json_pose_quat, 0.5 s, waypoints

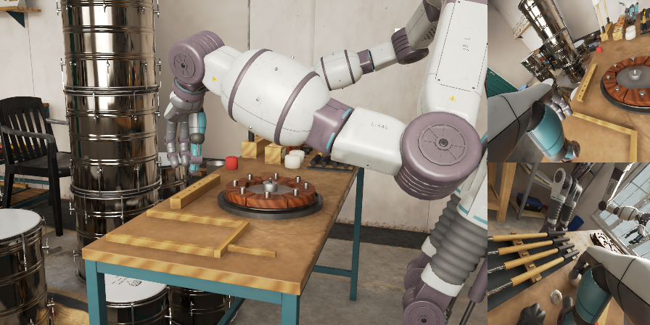R 531 -503 61, 10 6 -99, -47 88 0, 24, tips 24 27 133, 25 89 135, 9 54 93. L 571 386 165, 0 0 -100, -76 64 0, 57, tips 21 -19 153, 34 -96 155, 9 -97 155. Camera 103 1283 390, 34 -91 -22, -94 -35 1
{"right": {"position": [0.531, -0.503, 0.061], "rotation": [0.055, -0.244, 0.968, 0.016], "gripper": 0.024, "thumb": [0.024, 0.027, 0.133], "index": [0.025, 0.089, 0.135], "middle": [0.009, 0.054, 0.093]}, "left": {"position": [0.571, 0.386, 0.165], "rotation": [0.001, -0.421, 0.907, 0.001], "gripper": 0.057, "thumb": [0.021, -0.019, 0.153], "index": [0.034, -0.096, 0.155], "middle": [0.009, -0.097, 0.155]}}

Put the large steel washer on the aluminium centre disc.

{"right": {"position": [0.536, -0.501, -0.002], "rotation": [0.044, -0.252, 0.967, 0.011]}, "left": {"rotation": [0.001, -0.421, 0.907, 0.000], "gripper": 0.056}}
